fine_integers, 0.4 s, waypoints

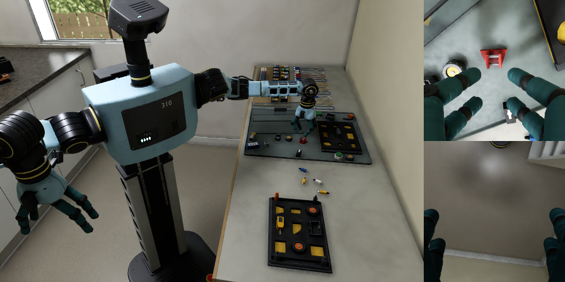R 328 -333 390, 0 0 -100, 57 82 0, 112, tips 19 -66 131, 19 66 131, -19 66 131, -19 -66 131. L 117 701 81, 0 0 -100, 96 29 0, 27, tips 19 21 131, 19 -22 131, -19 -21 131, -19 22 131. Base. Camera 874 -287 881, -69 44 -58, 57 82 -5
32764,-33347,38978,-9416,-29951,21,11170,1857,-6588,13114,1857,6577,13118,-1857,6577,13118,-1857,-6574,13119,11670,70069,8068,-18718,-25208,11,2673,1857,2136,13109,1857,-2157,13081,-1857,-2132,13095,-1857,2198,13067,0,0,0

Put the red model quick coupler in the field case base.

32781,-33352,38968,-9417,-29950,12,11170,1857,-6583,13116,1857,6567,13122,-1857,6567,13122,-1857,-6567,13122,11546,69889,2874,-18718,-25207,75,2617,1857,2138,13109,1857,-2069,13071,-1857,-2141,13094,-1857,2199,13063,-5,0,0
